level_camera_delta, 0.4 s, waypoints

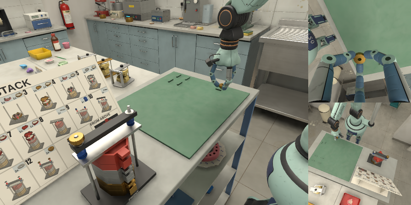R 255 361 683, 1 100 1, -1 -1 100, 23, tips 0 -19 146, 17 10 146, -17 10 146. Base. Camera 476, -3 53 84, 100 5 0

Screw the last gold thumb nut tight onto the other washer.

R451476456498423500485t500513495i485490492m515491492 B500500500
